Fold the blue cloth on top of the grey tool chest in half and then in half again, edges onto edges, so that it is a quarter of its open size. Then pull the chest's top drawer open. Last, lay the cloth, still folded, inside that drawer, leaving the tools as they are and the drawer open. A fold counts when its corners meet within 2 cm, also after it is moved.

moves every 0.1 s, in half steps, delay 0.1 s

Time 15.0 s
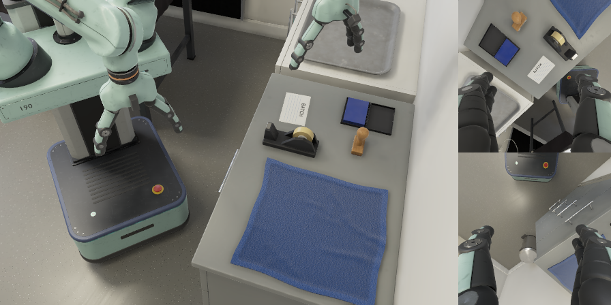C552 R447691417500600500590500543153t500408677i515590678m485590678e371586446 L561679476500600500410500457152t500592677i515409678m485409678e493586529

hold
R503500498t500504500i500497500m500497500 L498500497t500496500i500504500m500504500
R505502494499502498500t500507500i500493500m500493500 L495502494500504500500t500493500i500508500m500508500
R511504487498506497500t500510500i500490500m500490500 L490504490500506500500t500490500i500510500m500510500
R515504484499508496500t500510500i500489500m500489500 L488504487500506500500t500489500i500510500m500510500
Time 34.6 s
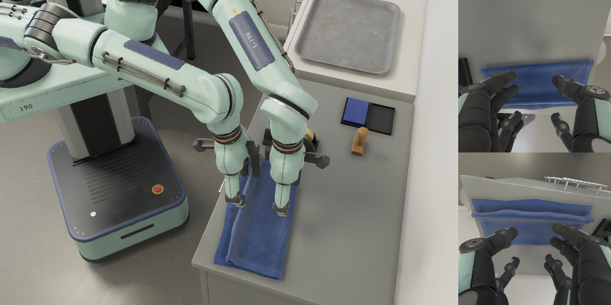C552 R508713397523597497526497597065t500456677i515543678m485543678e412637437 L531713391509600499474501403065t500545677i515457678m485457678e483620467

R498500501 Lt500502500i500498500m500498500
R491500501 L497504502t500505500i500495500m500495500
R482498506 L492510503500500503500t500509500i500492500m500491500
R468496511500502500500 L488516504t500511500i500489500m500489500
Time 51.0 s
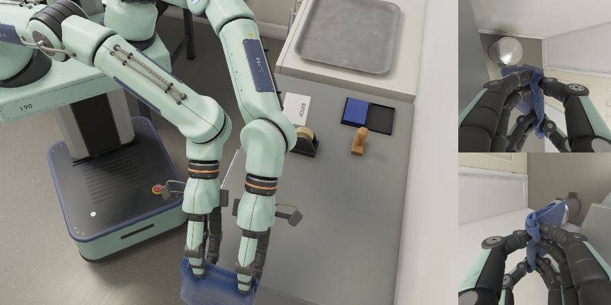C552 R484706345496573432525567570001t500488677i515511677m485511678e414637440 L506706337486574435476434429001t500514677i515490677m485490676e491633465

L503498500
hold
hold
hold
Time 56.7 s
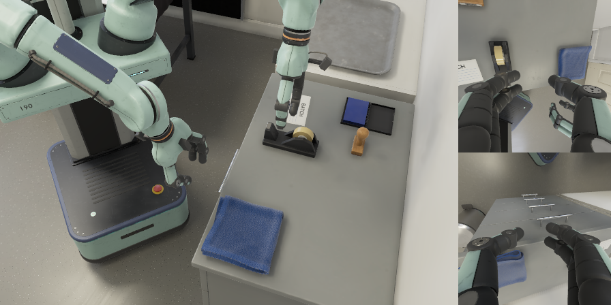C552 R474725419531593522538467586041t500468677i515531678m485531678e382611424 L532693438494595471469470410052t500538676i515463678m485463678e495587527

R499582536558504475500e458640405 L473498582520502498500
R503578535554504476500 L474500576518500497500
R506572533550504476500 L473498569515500497500
R509568533546504479500 L474498563513502498500
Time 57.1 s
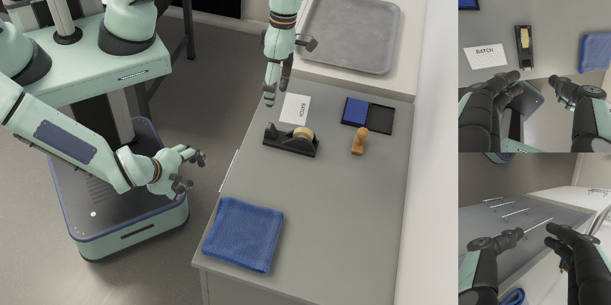C552 R474741427546570555531430564041t500468677i515531678m485531678e373638405 L527691456497599484468484407052t500538676i515463678m485463678e488582535

R512566533543502481500 L476500559514502499500
R517564534541502482500 L479500557514500499500
R521560536537504483500 L480498554512500499500
R524556537534504485500 L480498551510500497500
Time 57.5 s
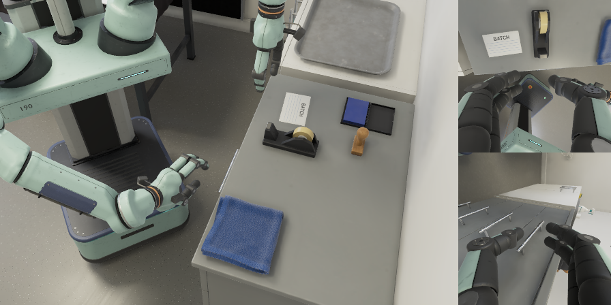C552 R477753434555542572521410537041t500468677i515531678m485531678e370670399 L522691469499600493467493406052t500538676i515463678m485463678e482578540

R523546532526504488500 L485498541509500499500
R518534524519502491500 L490500530507500500500
R510516510509502496500 L495500516
R502506503
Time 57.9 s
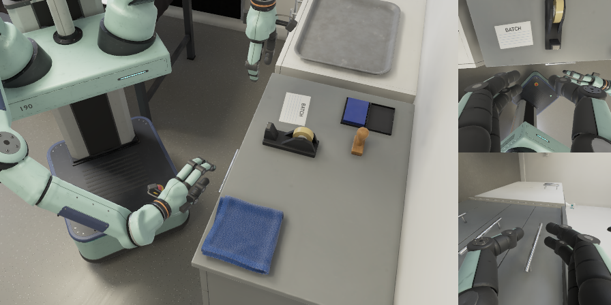C552 R482763441559522578513402518041t500468677i515531678m485531678e372693404 L518691478500600499467499406052t500538676i515463678m485463678e478576544

hold
R500500500500500500500
hold
hold
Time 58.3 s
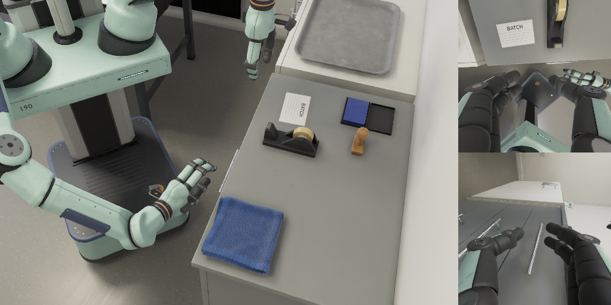C552 R482763441560521578513402517041t500468677i515531678m485531678e373694404 L518691479500600500467500406052t500538676i515463678m485463678e478576544

R515502494
R533504488
R550504484
R556504482
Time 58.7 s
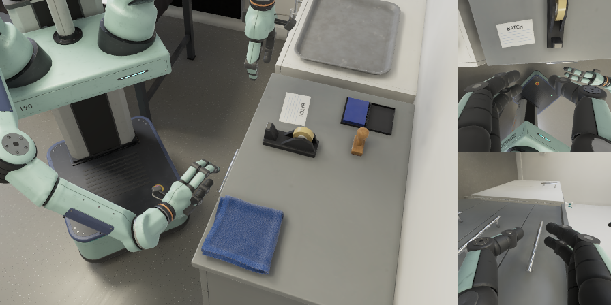C552 R485764440559521578513402516041t500468677i515531678m485531678e376696406 L518691479500600500467500406052t500538676i515463678m485463678e478576544

R545504484
R532504489
R515502494
hold
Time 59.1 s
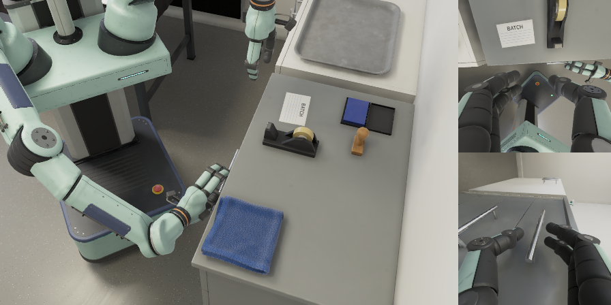C552 R495765437559521578513402517041t500468677i515531678m485531678e387700414 L518691479500600500467500406052t500538676i515463678m485463678e478576544

R500500500
hold
Rt500502500i500498500m500498500
Rt500505500i500495500m500495500
Rt500505500
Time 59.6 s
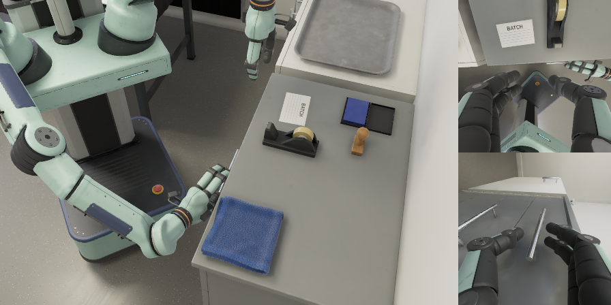C552 R495765437559521578513402517040t500468677i515531678m485531678e388701415 L518691479500600500467500406052t500538676i515463678m485463678e478576544

Rt500505500i500495500m500495500
Rt500505500i500495500m500495500
Rt500505500i500495500m500495500
Rt500505500i500495500m500495500
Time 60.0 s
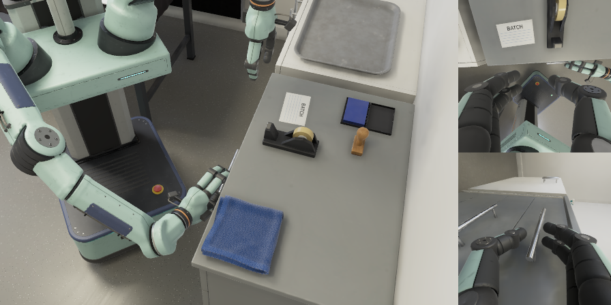C552 R495765437559521578513402517028t500474677i515525678m485525678e388701415 L518691479500600500467500406052t500538676i515463678m485463678e478576544

Rt500505500i500495500m500495500
Rt500505500i500495500m500495500
Rt500505500i500495500m500495500
Rt500505500i500495500m500495500
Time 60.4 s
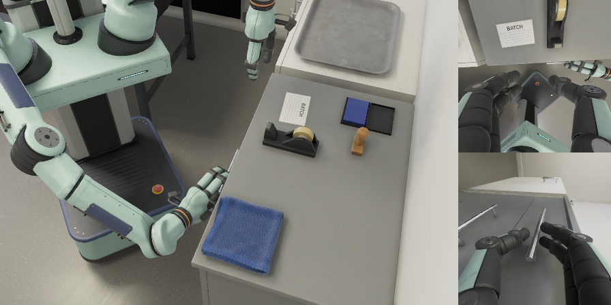C552 R495765437559521578513402517017t500480677i515519678m485519678e388701415 L518691479500600500467500406052t500538676i515463678m485463678e478576544

Rt500505500i500495500m500495500
Rt500505500i500495500m500495500
Rt500505500i500495500m500495500
Rt500505500i500499500m500495500
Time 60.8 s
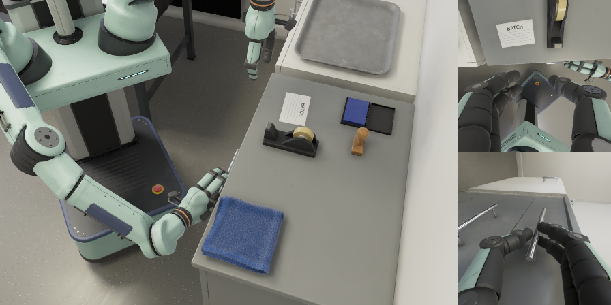C552 R495765437559521578513402517005t500486677i515514678m485513678e388701415 L518691479500600500467500406052t500538676i515463678m485463678e478576544

Rt500499500m500495500
Rt500506497i500494497m500496498
Rt500517491i500485493m500489494
Rt500523488i500480491m500485492
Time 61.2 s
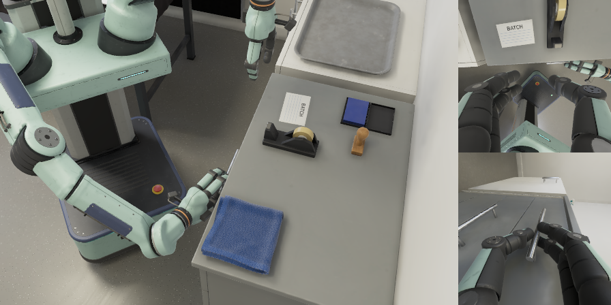C552 R495765437559521578513402517002t500487677i515513679m485509678e388701415 L518691479500600500467500406052t500538676i515463678m485463678e478576544

R492500503
R482500506
R465498510t500523488i500481491m500486493
R452496515t500524487i500488495m500484492
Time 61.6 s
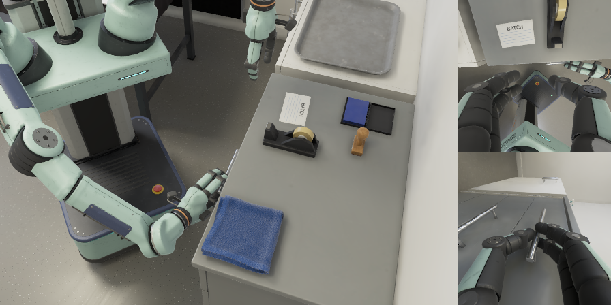C552 R495765437560521578513402517000t500491675i515503674m485507676e386700414 L518691479500600500467500406052t500538676i515463678m485463678e478576544

R436496521t500527484i500488493m500481490
R430494523t500527483i500486493
R422492525t500528483m500481490e428472458
R417492525i500486493e429474463
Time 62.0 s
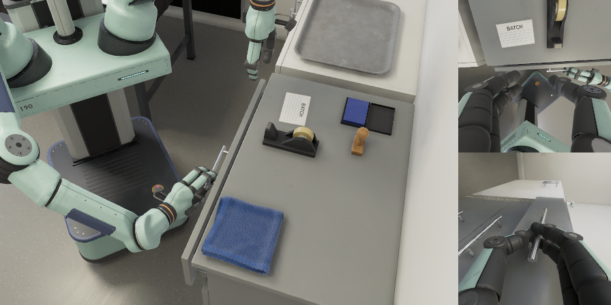C552 R483766441560521577513402517000t500492675i515501674m485504675e374696405 L518691479500600500467500406052t500538676i515463678m485463678e478576544

R414492528t500527484e422478468
R414492528e423482472
R414492528e426484477
R414492528i500486493m500483491e429484480
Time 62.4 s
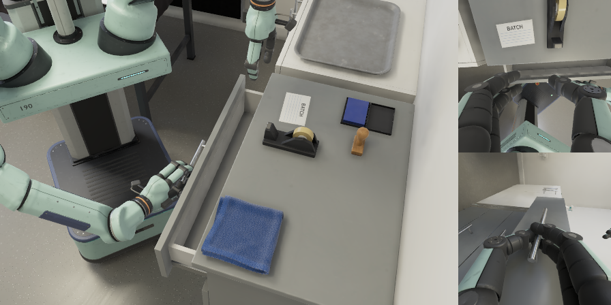C552 R466766447560522577513402517000t500492675i515501674m485503675e358692398 L518691479500600500467500406052t500538676i515463678m485463678e478576544

R414492528
R414492528
R416492527
R416494527e420500496
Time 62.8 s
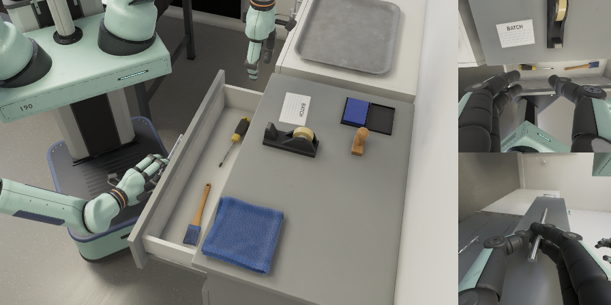C552 R449766453560522577513402517000t500492675i515501674m485503675e343689395 L518691479500600500467500406052t500538676i515463678m485463678e478576544

R416492527e414506501
R417492525
R423494524
R434494521t500528483m500483491
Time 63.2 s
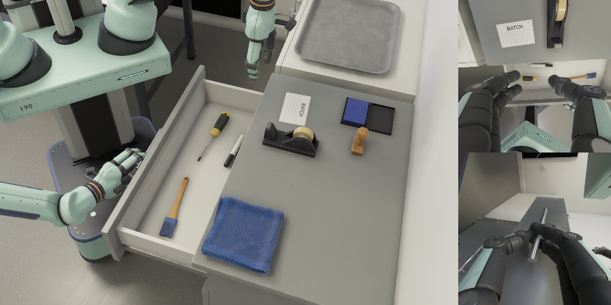C552 R432766459560522577513402517000t500492675i515501674m485503675e327690395 L518691479500600500467500406052t500538676i515463678m485463678e478576544

R444492518e446500507
R453492514e450506509
R465492510e461504508
R477492506e476500505
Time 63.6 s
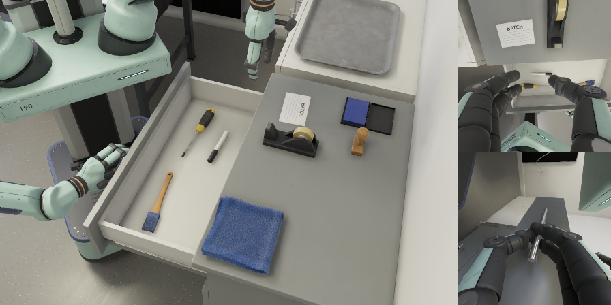C552 R421766463560522577513402517000t500492675i515501674m485503675e316690397 L518691479500600500467500406052t500538676i515463678m485463678e478576544

R487492502e488494501
hold
hold
hold
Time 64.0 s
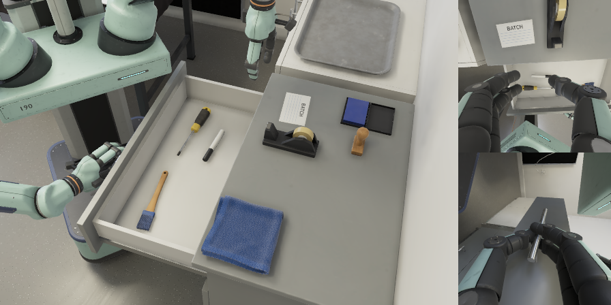C552 R418766464559522577513402517000t500492675i515501674m485503675e313690397 L518691479500600500467500406052t500538676i515463678m485463678e478576544

Rt500522487i500491495m500488494
Rt500499497i500512502m500509501
Rt500477501i500529504m500534503
R497494500t500469502i500537505m500541503
Rt500461502i500538504m500540501
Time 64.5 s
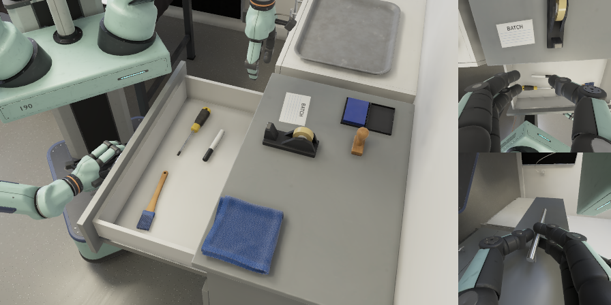C552 R418765464559521578513402517012t500482675i515514676m485519677e313690397 L518691479500600500467500406052t500538676i515463678m485463678e478576544

Rt500476501i500527501m500520500
Rt500489500i500513500m500507500
hold
Rm500499500
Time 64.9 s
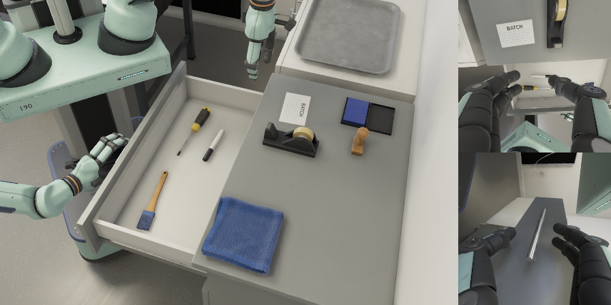C552 R418765464559521578513402517071t500452677i515546678m485547678e313690397 L518691479500600500467500406052t500538676i515463678m485463678e478576544

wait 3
R497500500
R492500496
R485500493
R476500490
R466496487
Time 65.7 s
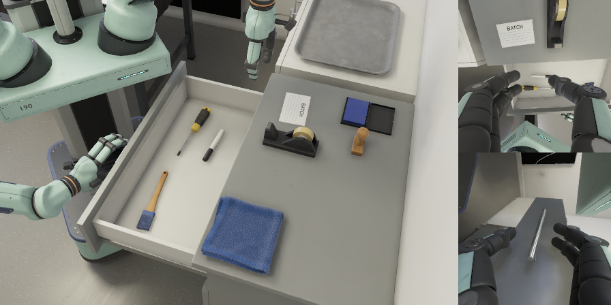C552 R416765463559521578513402517071t500452677i515546678m485546678e311689397 L518691479500600500467500406052t500538676i515463678m485463678e478576544

R458490486
R456472477498504501500
R459446463494512505500
R466422453490518510500e423404516
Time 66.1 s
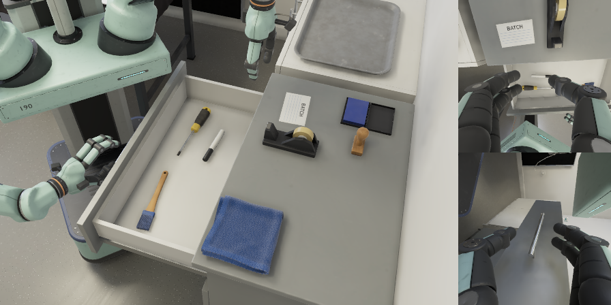C552 R408762460560522577513402517071t500452677i515546678m485546678e304684398 L518691479500600500467500406052t500538676i515463678m485463678e478576544

R471406450489522513500e405402532
R480398448486526515500e404402545
R488396449485528516500e422402549
R505404449487528517500e451398541
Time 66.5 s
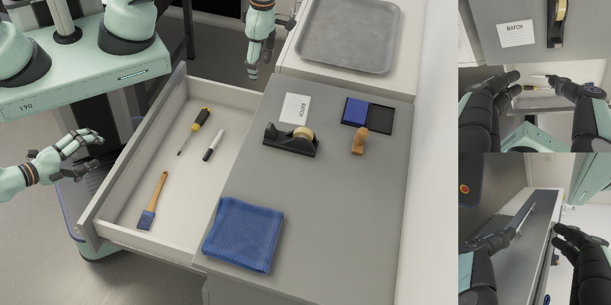C552 R402744449569534563526406523071t500452677i515546678m485546678e285663405 L518691479500600500467500406052t500538676i515463678m485463678e478576544

R521416448489528518500
R534424445489530518500
R540428446489532518500
R549438445490532517500
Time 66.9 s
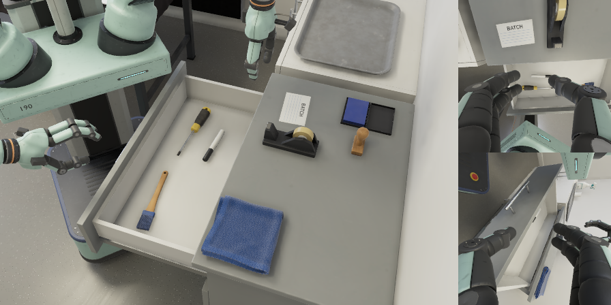C552 R405725437574550544544414524071t500452677i515546678m485546678e282638412 L518691479500600500467500406052t500538676i515463678m485463678e478576544

R561450438493532517500
R572466436495530516500
R573478440495528514500e584442496
R570484447497526512500e582454497
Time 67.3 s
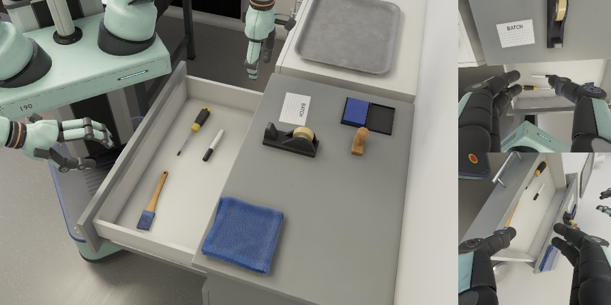C552 R418715424574563524560422517071t500452677i515546678m485546678e296617414 L518691479500600500467500406052t500538676i515463678m485463678e478576544

R564486451497524512500e583454502
R559488455498522511500
R555490457497522510500
R552492460498520511500
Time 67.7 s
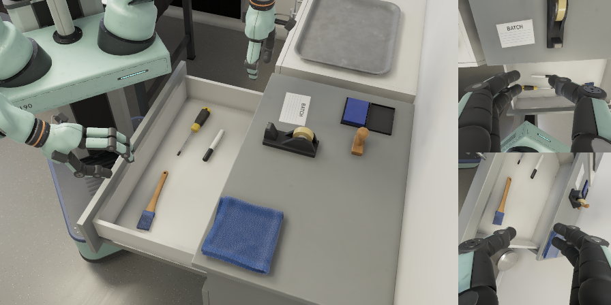C552 R432712413571569510569428507071t500452677i515546678m485546678e314608414 L518691479500600500467500406052t500538676i515463678m485463678e478576544

R552490460498518511500
R552490462497518510500e583466526
R552494462497518510500e582472527
R556498462498518511500e590478526
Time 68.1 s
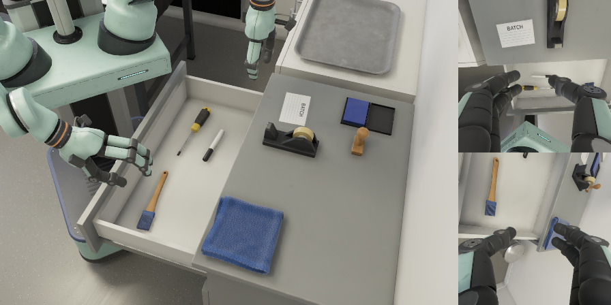C552 R443710404567574500574433498071t500452677i515546678m485546678e331600418 L518691479500600500467500406052t500538676i515463678m485463678e478576544

R563502461499516513500e596486524
R569506460499516513500e600496522
R580510454501520514500e610508522
R593512447502522516500e625520526
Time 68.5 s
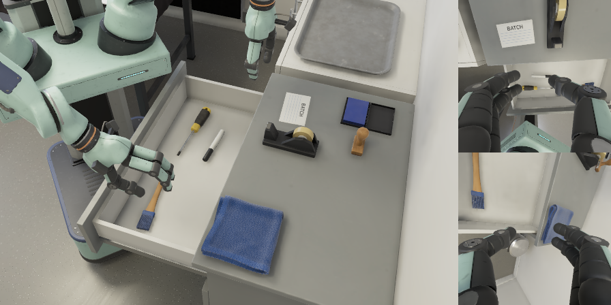C552 R456711395560580493579440489071t500452677i515546678m485546678e351597422 L518691479500600500467500406052t500538676i515463678m485463678e478576544

R596514445503522518500
R590514450502520516500
R567512463501516512500
R544508476500510507500
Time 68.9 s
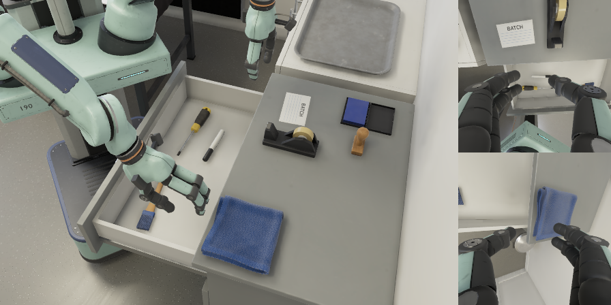C552 R475714384548587487583450475071t500452677i515546678m485546678e376604426 L518691479500600500467500406052t500538676i515463678m485463678e478576544

R522504486500506503500
hold
hold
hold
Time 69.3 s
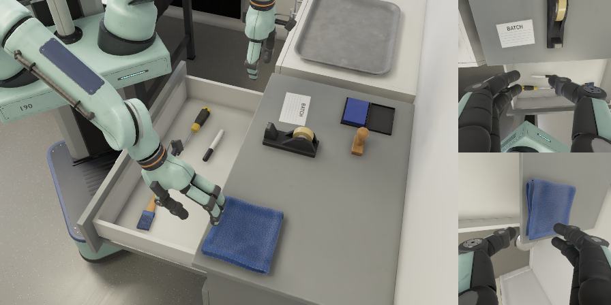C552 R481715380544588485583453470071t500452677i515546678m485546678e383608428 L518691479500600500467500406052t500538676i515463678m485463678e478576544

hold
R505516496
R511534495500500503500
R519556491501500504500
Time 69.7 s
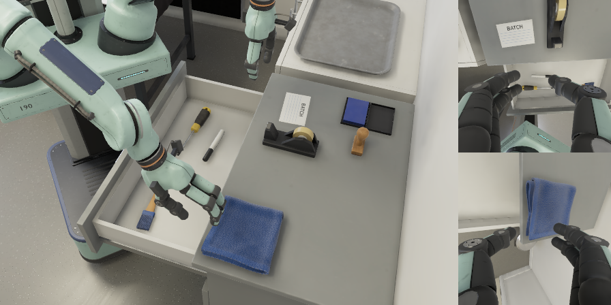C552 R481716380545588485583453470071t500452677i515546678m485546678e384609428 L518691479500600500467500406052t500538676i515463678m485463678e478576544

R525566490
R521566492501500502500
R514554495
R509540499
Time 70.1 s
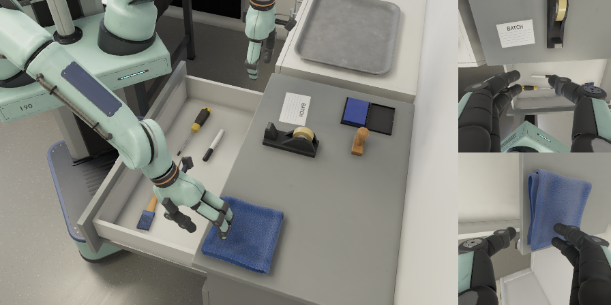C552 R486729378542589485584455470071t500452677i515546678m485546678e391619425 L518691479500600500467500406052t500538676i515463678m485463678e478576544

R506526498
R503514498
R500504500
hold
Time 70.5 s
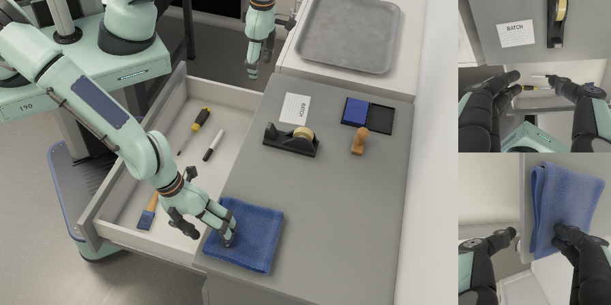C552 R487735377542589485584455470071t500452677i515546678m485546678e393624424 L518691479500600500467500406052t500538676i515463678m485463678e478576544

hold
R496504501499500498500t500502500i500498500m500498500
R492504503498500494500t500505500i500495500m500495500
R491502504497500492500
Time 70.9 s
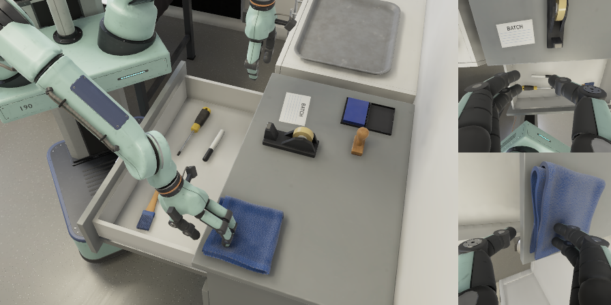C552 R487735378543589485584454470071t500453677i515546678m485546678e393623424 L518691479500600500467500406052t500538676i515463678m485463678e478576544

R490500503497500492500t500505500i500495500m500495500
R490502503497500492500t500505500i500495500m500495500
R490502503497500490500t500505500i500495500m500495500
R492502503497500490500t500505500i500494500m500495500
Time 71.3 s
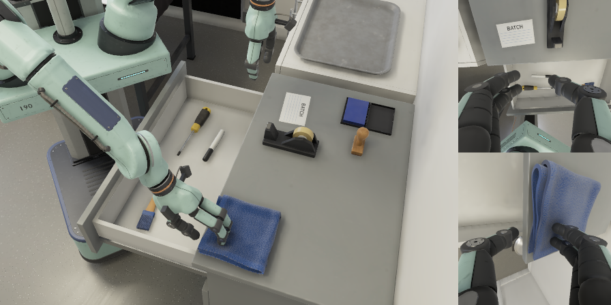C552 R485735378548586483581449472062t500458677i515543679m485542678e390621423 L518691479500600500467500406052t500538676i515463678m485463678e478576544

R492500503497500490500t500505500m500495500
R491502504496500488500t500505500i500494500m500495500
R488504504495500486500t500506500i500494500m500495500
R490502503494500485500t500506500i500494500m500495500
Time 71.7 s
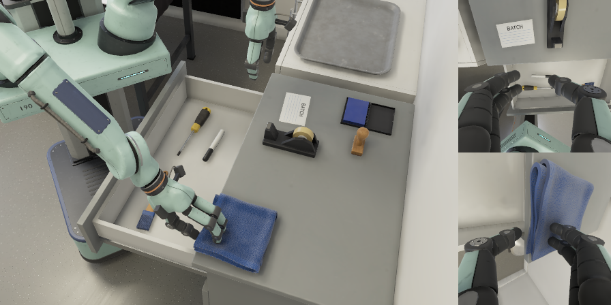C552 R484735379556581480576441473051t500464677i515538679m485538678e386619421 L518691479500600500467500406052t500538676i515463678m485463678e478576544

R490502503495500484500t500506500i500494500m500495500
R490502503494500482500t500506500i500493499m500495500
R488504504492500479500t500506500i500493499m500495500
R486504505490500473500t500506500i500493499m500494500
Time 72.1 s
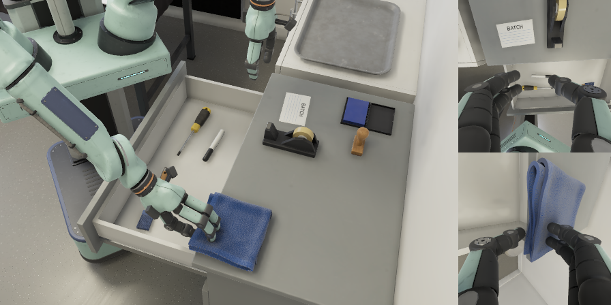C552 R482735380565573477568431476039t500471677i515533679m485533678e381619418 L518691479500600500467500406052t500538676i515463678m485463678e478576544

R486504505492498471500t500506500i500494500m500494500
R491502504493498480500t500506500i500494500m500494500
R494496502498500494500t500506500i500494500m500494500
R498492501504500509500t500506500i500494500m500494500
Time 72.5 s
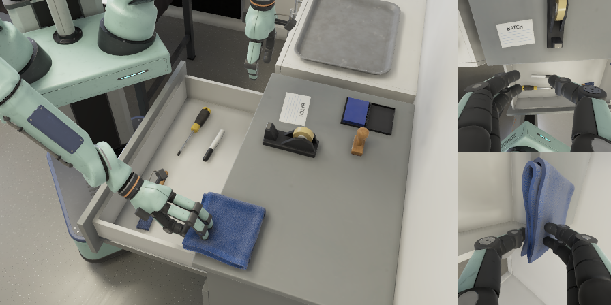C552 R479736380576559473555419481026t500479677i515527679m485527678e375624412 L518691479500600500467500406052t500538676i515463678m485463678e478576544

R502490499507500520500t500506500i500494500m500494500
R502490499507500520500t500506500i500493500m500494500
R503490500506500518500t500506500i500493499m500493499
R502492499506500515500t500506500i500493499m500493499
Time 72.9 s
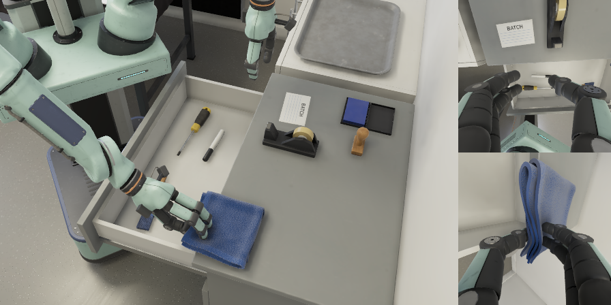C552 R479734380570567475563426478014t500485677i515522679m485522679e377619416 L518691479500600500467500406052t500538676i515463678m485463678e478576544

R503492498505500514500t500506500i500492499m500493499
Rt500506499m500493499
R501496502t500502499i500492499m500493499
R498484501499500498500i500496499m500492499
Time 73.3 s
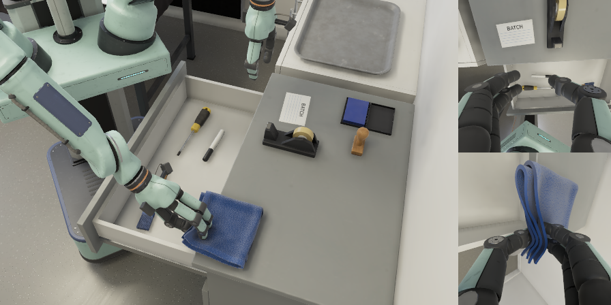C552 R480733380564574478569432475007t500489678i515518680m485518679e379616419 L518691479500600500467500406052t500538676i515463678m485463678e478576544

R498464501495498494500t500515494i500487495m500489496
R500440503490492490500t500527486i500479490m500481491
R504424505485486489500t500535479i500472486m500474487
R512418506477480489500
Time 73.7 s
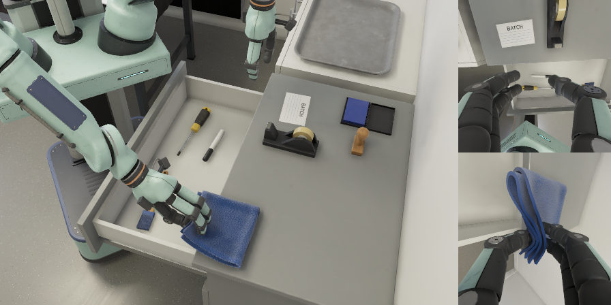C552 R479726381567570477567429480003t500490677i515516679m485516679e375612419 L518691479500600500467500406052t500538676i515463678m485463678e478576544

R519420509474476492500
R530422510475474493500
R535426511475472496500
R541428512476470498500
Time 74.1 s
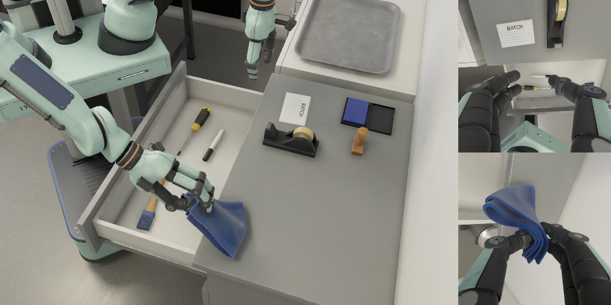C552 R484708382575562477564423503001t500492676i515515679m485516679e369606421 L518691479500600500467500406052t500538676i515463678m485463678e478576544

R544432513477472499500
R536446509483478500500
R526460508487482499500
R512480503
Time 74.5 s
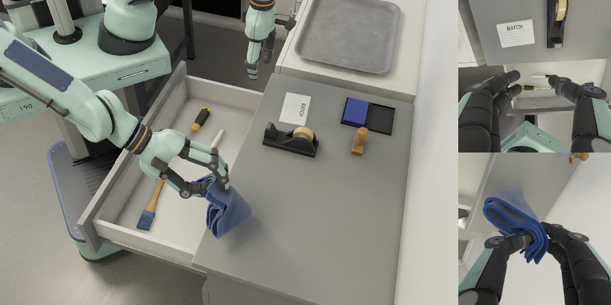C552 R492694385579558482561426528001t500492676i515515679m485515678e366606420 L518691479500600500467500406052t500538676i515463678m485463678e478576544

hold
hold
hold
hold
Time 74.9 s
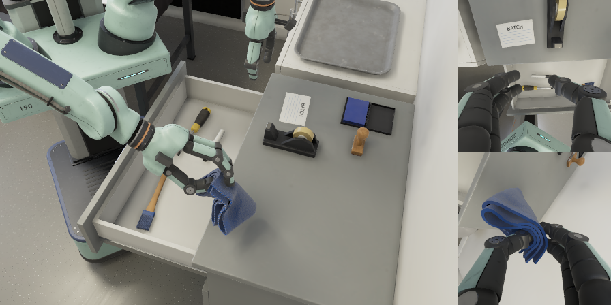C552 R494692385580557484559426532001t500492676i515515679m485515678e364607418 L518691479500600500467500406052t500538676i515463678m485463678e478576544

hold
hold
hold
hold
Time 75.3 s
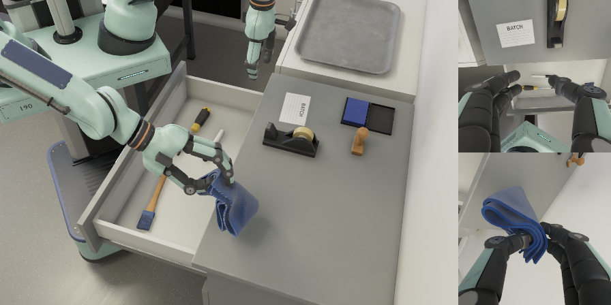C552 R494692385580557484559426532001t500492676i515515679m485515678e364607418 L518691479500600500467500406052t500538676i515463678m485463678e478576544

hold
hold
hold
hold
